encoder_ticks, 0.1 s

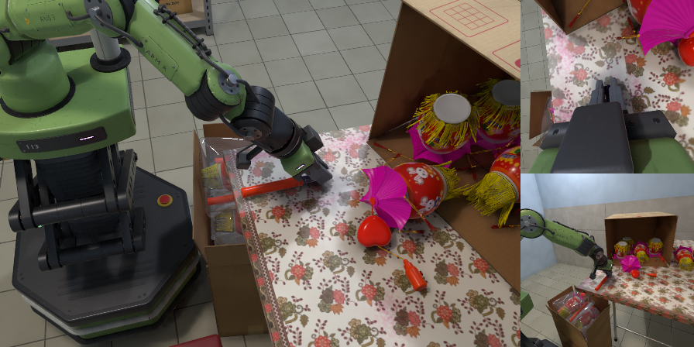R joints -49 60 -7 72 -31 17 -26, 344 518 22, -1 59 -81, 100 1 0, 13. Torso joints 90. Camera 881 268 704, -63 15 -76, 24 97 0
1489,2731,1973,2867,1695,2241,1752,13,90

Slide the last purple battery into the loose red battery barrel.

1492,2724,1970,2884,1692,2234,1745,0,90
